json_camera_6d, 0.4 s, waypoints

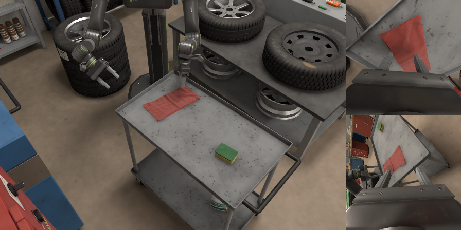R -317 -177 1559, 73 65 23, -68 62 39, 70. L 48 -180 1648, -9 78 62, 12 63 -77, 60. Camera 2001, -3 -66 -76
{"right": {"position": [-0.317, -0.177, 1.559], "rotation": [-0.109, 0.435, -0.894, -0.678, 0.625, 0.387], "gripper": 0.070}, "left": {"position": [0.048, -0.180, 1.648], "rotation": [0.989, -0.006, 0.146, 0.118, 0.628, -0.769], "gripper": 0.060}}

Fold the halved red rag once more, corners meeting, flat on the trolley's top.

{"right": {"position": [-0.317, -0.176, 1.559], "rotation": [-0.109, 0.435, -0.894, -0.678, 0.625, 0.387], "gripper": 0.070}, "left": {"position": [0.028, -0.172, 1.635], "rotation": [0.998, 0.053, 0.028, -0.013, 0.636, -0.771], "gripper": 0.055}}
